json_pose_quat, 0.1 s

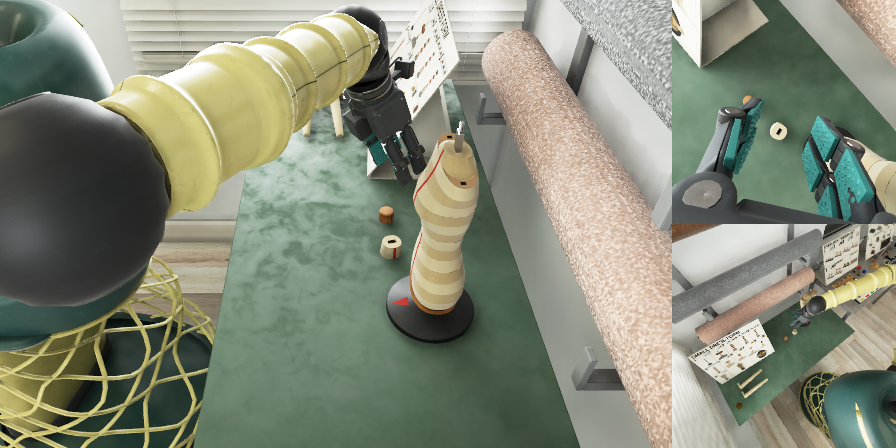R 616 124 193, 28 28 -92, 70 -71 0, 54. Base. Camera 678 -607 698, -16 73 -66, 98 22 1
{"arm": {"position": [0.616, 0.124, 0.193], "rotation": [0.076, -0.906, -0.372, -0.186], "gripper": 0.054}, "base": [0.000, 0.000, 0.000]}

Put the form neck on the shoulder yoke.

{"arm": {"position": [0.621, 0.124, 0.150], "rotation": [0.072, -0.925, -0.300, -0.221]}}
